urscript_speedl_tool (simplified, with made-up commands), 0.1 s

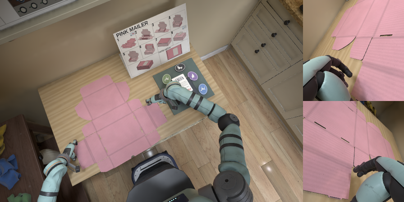R 28 1029 274, 9 100 0, -100 9 -4, 81, tips 13 -10 103, 18 89 104, 4 89 105. L -408 1032 11, 0 100 -7, 5 -7 -100, 38, tips 13 -4 98, 13 -72 97, 5 -37 63. Base. Camera 1940, 0 96 27, 100 0 0

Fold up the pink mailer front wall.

right: speedl(in_tool([0.059, 0.093, -0.014, -0.07, 0.03, -0.11]), a=5)
right: rq_move(0)
right: set_thumb([0.000, 0.000, 0.000])
right: set_index([0.000, 0.000, 0.000])
right: set_middle([0.000, 0.000, 0.000])
left: speedl(in_tool([0.121, 0.048, -0.017, 0.28, -0.03, -0.16]), a=5)
left: rq_move(174)
left: set_thumb([0.001, -0.012, 0.013])
left: set_index([0.000, -0.024, 0.017])
left: set_middle([0.000, 0.000, 0.000])
set_base([0.000, 0.000, 0.00])
